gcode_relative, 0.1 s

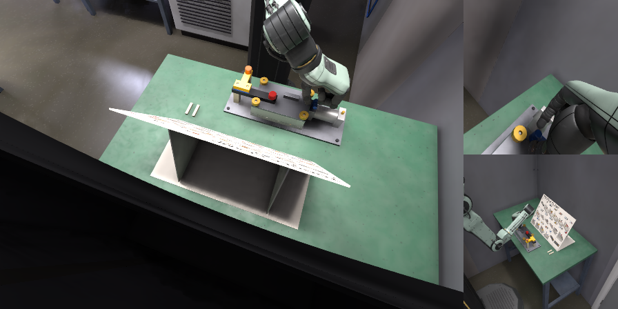R 471 228 899, -2 4 -100, -23 97 5, 12, tips 19 34 148, 20 79 150, 8 52 90, -13 49 80. Base. Camera 914 135 1405, -37 -14 -92, -33 94 -1

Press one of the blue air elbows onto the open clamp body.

G91 G1 X0.0 Y0.0 Z0.0 A0.0 B0.0 C0.0 S7.2
M100 (thumb) 0.1 2.0 0.0
